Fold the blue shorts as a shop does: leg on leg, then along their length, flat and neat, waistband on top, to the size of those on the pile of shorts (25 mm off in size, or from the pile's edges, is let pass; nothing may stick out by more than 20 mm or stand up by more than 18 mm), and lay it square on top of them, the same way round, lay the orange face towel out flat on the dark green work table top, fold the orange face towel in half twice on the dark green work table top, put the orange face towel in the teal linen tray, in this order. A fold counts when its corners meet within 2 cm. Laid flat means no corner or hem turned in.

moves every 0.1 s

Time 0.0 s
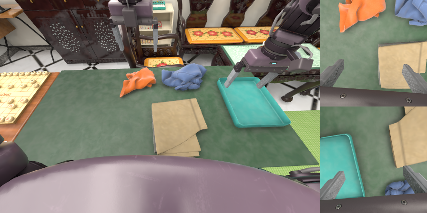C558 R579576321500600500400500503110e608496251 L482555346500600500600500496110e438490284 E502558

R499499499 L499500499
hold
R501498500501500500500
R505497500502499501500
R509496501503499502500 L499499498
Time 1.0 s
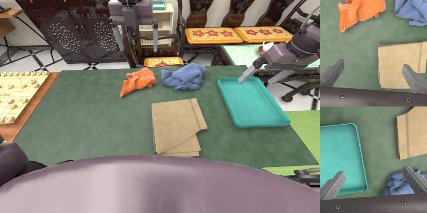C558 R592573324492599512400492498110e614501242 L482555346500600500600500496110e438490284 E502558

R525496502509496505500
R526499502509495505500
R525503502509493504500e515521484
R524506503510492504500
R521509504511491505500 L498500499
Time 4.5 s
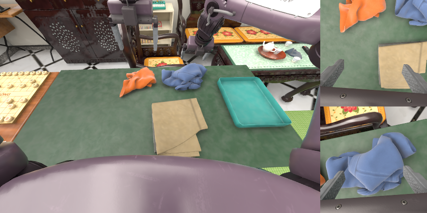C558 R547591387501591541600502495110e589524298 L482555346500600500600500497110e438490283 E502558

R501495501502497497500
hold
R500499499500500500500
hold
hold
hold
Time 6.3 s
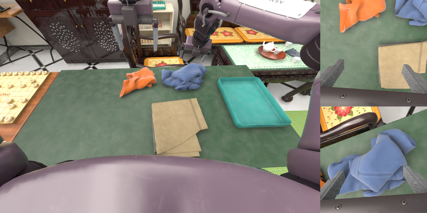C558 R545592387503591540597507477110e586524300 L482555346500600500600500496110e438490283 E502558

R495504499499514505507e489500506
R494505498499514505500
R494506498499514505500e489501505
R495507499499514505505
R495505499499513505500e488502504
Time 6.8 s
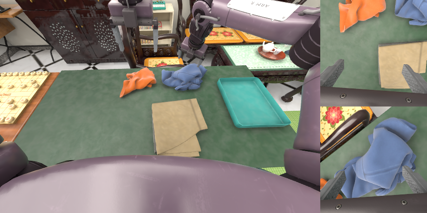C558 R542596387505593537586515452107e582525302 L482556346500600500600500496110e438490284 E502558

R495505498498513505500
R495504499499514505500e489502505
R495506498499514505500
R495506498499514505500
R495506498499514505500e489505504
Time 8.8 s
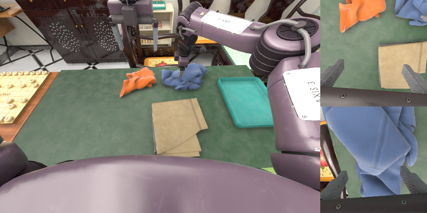C558 R532610388501597524498524403099e568534308 L482555346500600500600500496110e439490283 E502558

R501518503
R500520503
R500519503501500500500
R500515502
R500510501
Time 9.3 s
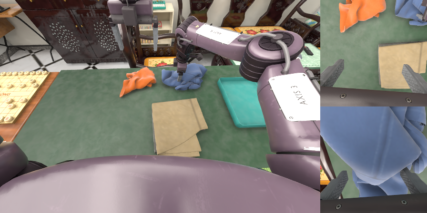C558 R532621390501597524497524403099e566540309 L482555346500600500600500496110e439489283 E502558

R500506499
R500501499
hold
R500499498500500501485
R500499498
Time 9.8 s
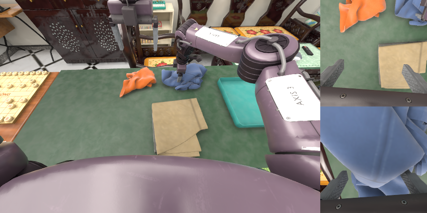C558 R532623391501597524497524403099e565541309 L482555346500600500600500496110e439490283 E502558

R500499499500500500500
R500499499
hold
hold
R500499498500500500490
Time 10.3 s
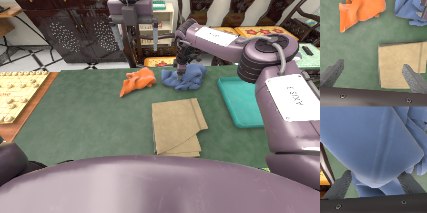C558 R532623391501597524497524403084e565541309 L482555346500600500600500496110e439489283 E502558

R500499498500500500490
R500499498500500500495
hold
hold
hold
R501499498500500500490
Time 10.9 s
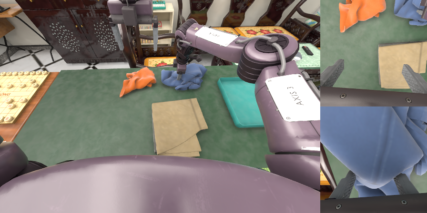C558 R532623391501597524497524403069e565541309 L482555346500600500600500496110e439490283 E502558

R501499498500500500490
R500499498501500500496
hold
R500499499500500500500
hold
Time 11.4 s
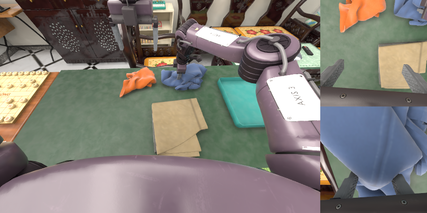C558 R532623391501597524497524403059e565541309 L482555346500600500600500496110e438490283 E502558

hold
hold
R500499498500500500490
R500499498500500500490
R500499498500500500496
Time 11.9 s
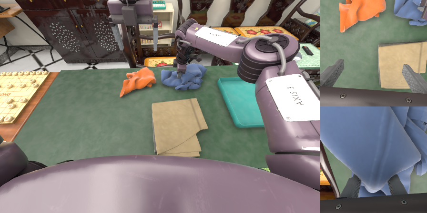C558 R532623391501597524497524403045e565541309 L482555346500600500600500496110e438490283 E502558

hold
hold
hold
R500500498500500500490
R500500498500500500490
R501499498500500500496
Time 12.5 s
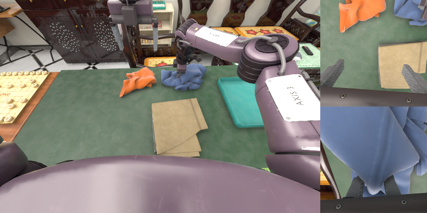C558 R532623391501597524497524403032e565541309 L482555346500600500600500496110e438489283 E502558

hold
R500499499
hold
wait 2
R500499498500500500490
R500499498500500500490
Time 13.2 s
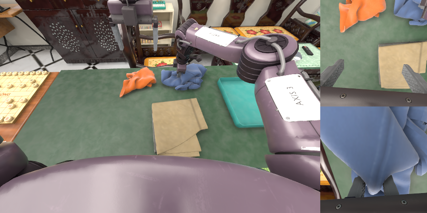C558 R532623391501597524497524403028e565541309 L482555346500600500600500496110e438490283 E502558

R500499498501500500490
hold
R501499498500500500500
R501499498500500500496
hold
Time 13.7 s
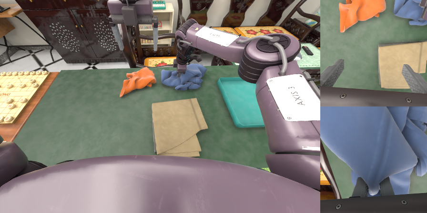C558 R532623391501597524497525403018e566541309 L482555346500600500600500496110e439490283 E502558

R500499499500500500496
hold
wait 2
R500499498500500500493
R500499498500500500493
R500499498500500500493
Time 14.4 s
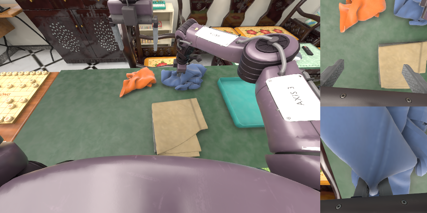C558 R532623391501597524497524403011e565541309 L482555346500600500600500496110e438490283 E502558

R500499498500500500495
hold
hold
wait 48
R500493497
R501485496
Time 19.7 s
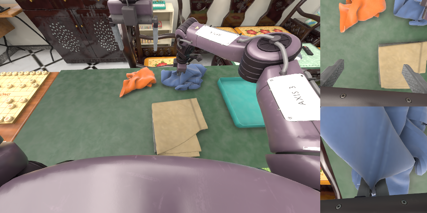C558 R532621390501597524497524403006e566540309 L482555346500600500600500496110e439490283 E502558

R502476494501500500500
R502471492
R502468492501500500500
R503469491501500500500e507481495
R503469492501500500500e505477494
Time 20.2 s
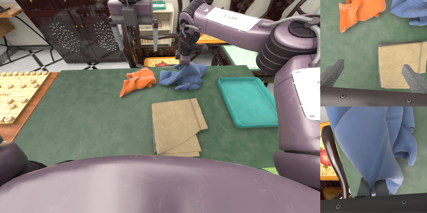C558 R533606387501596526497526404006e571532306 L482555346500600500600500496110e438490283 E502558

R504468492501500500500
R503469491502500500500e502477492
R502469491502500500500
R501468491503500499500
R500468491503500499500e502480491
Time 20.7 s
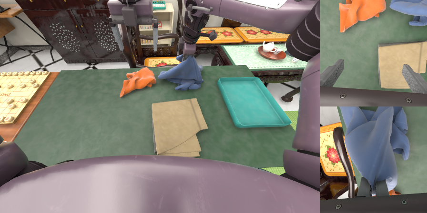C558 R534591384501595530497530405006e575520301 L482555346500600500600500496110e438490283 E502558

R500469491504500500500e502477488
R500469490504500500500
R500469489504500500500e503483489
R500468490504500500500e501479487
R500468490504500499500
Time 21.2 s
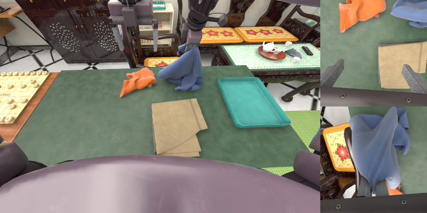C558 R534574379501593537497537407006e579508294 L482555346500600500600500496110e438490284 E502558

R499468490504500499500
R499469490504500500500e500486488
R499469491504500500500e497482485
R500469491504500500500
R500470490504500500500
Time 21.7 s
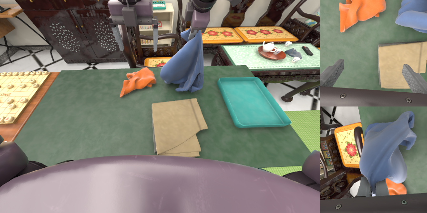C558 R534556374501589545497545411006e580499286 L482555346500600500600500496110e438490284 E502558

R500475491
R500482493502500499500
R499490496
Re497497499
hold
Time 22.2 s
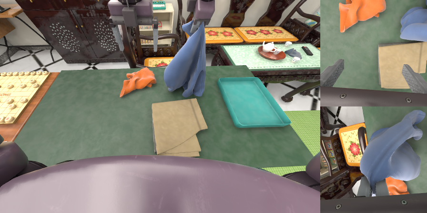C558 R534550372502588547497547412006e580496282 L482556346500600500600500496110e438490284 E502558

hold
hold
hold
hold
hold
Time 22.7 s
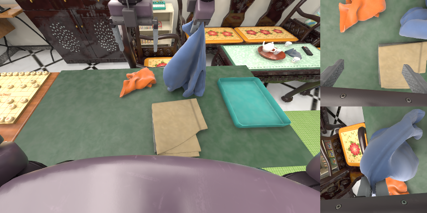C558 R534550372502588547497547412006e580496282 L482556346500600500600500496110e438490284 E502558

R499496499 L500496499
R499491499e498493502 L500492499e502494502
R500485498e499487502 L500487498e501488503
R500481498e499483502 L499483498e501484503
R500479498e498481502 L499479498e503482502
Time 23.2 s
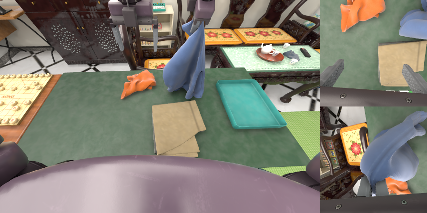C558 R534550372502588547497547412007e580497282 L482555346500600500600500496110e438491284 E502558

R500475499e497479501 L500475498e505479501
R500472498e496478501 L500473498e506478500
R500473498e496479501 L500475498e505479501
R499477498e497480502 L500478499e504481502
R499479499e498481502 L499480499e503481502
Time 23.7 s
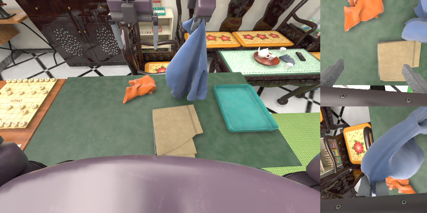C558 R534548372502588547497547412007e579495282 L482553346500600500600500496110e439489283 E502558

R500480499e498481502 L499481499e502482503
R500479499e498481502 L499480499e502481503
R500477498e498480502 L500478498e503481502
R500478498e498480502 L500479498e502481502
R500478498e498480502 L500479498e502481502
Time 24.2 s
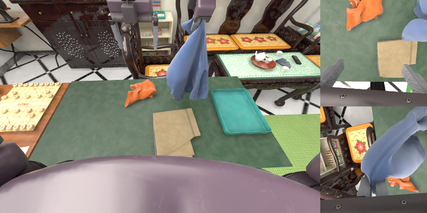C558 R534548372502588547497547412007e579496282 L482554346500600500600500496110e439490283 E502558

R500477498e498480502 L499478498e503480502
R499478498e498480502 L499479498e502481502
R499478498e498481502 L500480498e503481503
R500478499e498480502 L500479498e503481502
R500478499e498480502 L500479499e503480502
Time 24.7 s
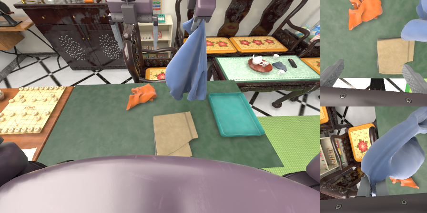C558 R534548372502588547497547412007e580496281 L482554346500600500600500496110e439490283 E502558

R500477498e498480502 L499478499e503480502
R500478498e498480502 L499479498e503481503
R500478498e498480502 L500479498e502481503
R499478498e498480502 L500479498e503481502
R499477498e497480502 L499478498e503480502
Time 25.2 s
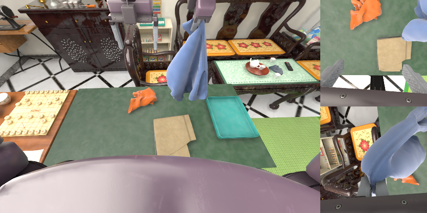C558 R534549372502588547497547412007e580496281 L482554346500600500600500496110e439490283 E502558

R500477498e497480502 L499479498e503481502
R500479498e498481502 L500481498e502482503
R500484498e499483503 L500485498e500483504
R500489499e499487504 L499490498e500488504
R499494499 L499495498
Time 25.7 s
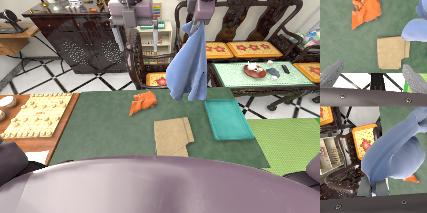C558 R534550372502588547497547412007e580496282 L482556346500600500600500496110e438490284 E502558

R499498498
hold
hold
hold
hold
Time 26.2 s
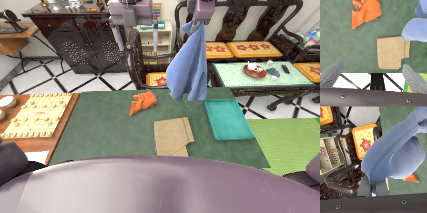C558 R534550372502588547497547412007e580496282 L482555346500600500600500496110e438490283 E502558

hold
hold
hold
hold
hold
hold
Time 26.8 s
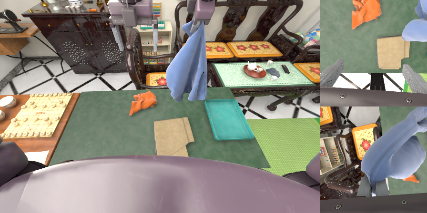C558 R534550372502588547497547412007e580496282 L482555346500600500600500496110e438490283 E502558

hold
hold
hold
hold
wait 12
R499498498500498499500 L498502498502501499500
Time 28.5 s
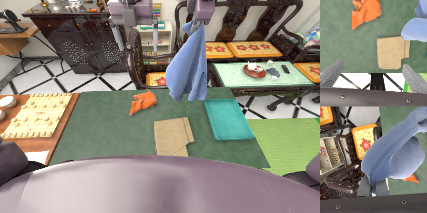C558 R534550372502588547498547412007e580496282 L482555346500600500600500496110e438490283 E502558

R499498497500496498500 L496505498504502498500e483501498
R498498497500493496500 L494508497507504496500
R497498496500491495500 L493510496509505495500e466504494
R496498496500490495500 L492511496509505495500
R497498496500490495500 L492511496509505495500e465513498
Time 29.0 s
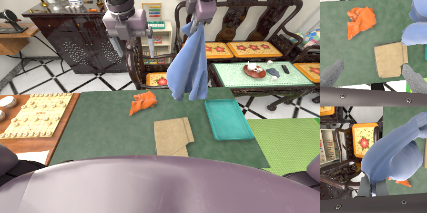C558 R533550371501589546515546412007e580495281 L479561345508599514599494488110e422492280 E502558

R498499497500490494500 L493511497510505495500
R498499497500490494500 L494511498510505495500
R499498496500490495500 L494510497509505495500
R499498496500489495500 L493510496509506495500
R499499496499489495500 L493510496509506496500
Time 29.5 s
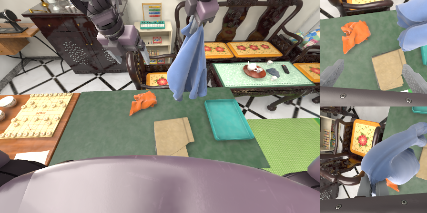C558 R532550370501589546536543417007e579494280 L475567344519593530596488476110e404500276 E502558

R498499496499490495500 L494510497509505496500
R498499496500490495500 L494510498510505495500
R499499496500490495500 L494511497510505495500
R499499496500490494500 L494510496509505495500
R499498496500490494500 L494510495509505495500
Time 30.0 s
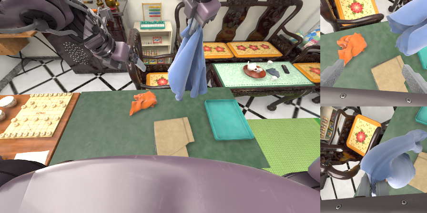C558 R531550369501589545556537426007e579493279 L472573343531585543592485464110e390510271 E502558

R498498496500490495500 L494510495509505495500
R498498496500490495500e494497498 L494509496509506495500
R499498496500490495500 L494509496509506496500
R500498496499490495500 L495509496510505496500e481534487
R500498496499490495500 L495509496510504495500
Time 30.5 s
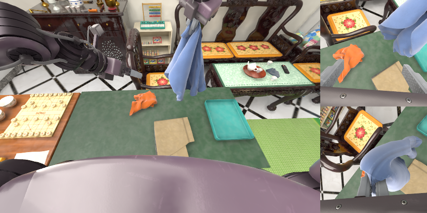C558 R530550368501590544570531436007e577491278 L469578342542574553587484453110e378526263 E502558

R500499497500490495500 L494509496509505495500
R500499496500489495500 L494509496509505495500
R500499496500489495500 L494510496509505495500
R500499496500490495500 L494509496509505496500
R499499496500490495500 L494509495509506496500
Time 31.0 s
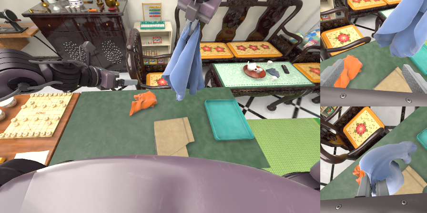C558 R529550367500590544585522453007e577490277 L465585341555558560580486441110e372546250 E502558

R499498497500490495500 L494509495509506495500
R499498497500490494500 L494509495510505495500e498520472
R499498496500490494500 L494509495510505495500
R500499496500490495500 L495510494509505495500
R500499497500490495500 L495508494509505495500e502505481
